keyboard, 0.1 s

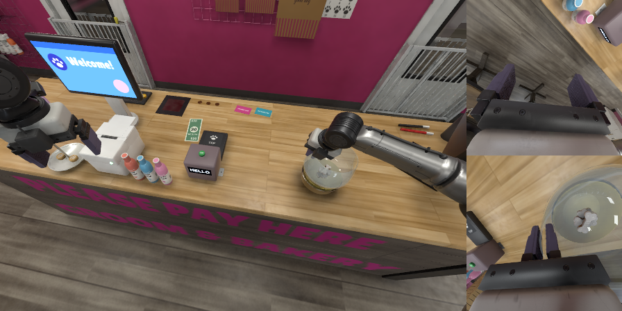R 279 525 406, -8 94 32, 88 21 -42, 10. L -354 322 250, 0 100 0, 95 0 32, 94. Camera 678, 0 80 60, 100 0 0

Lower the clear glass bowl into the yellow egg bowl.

R> f2 x10
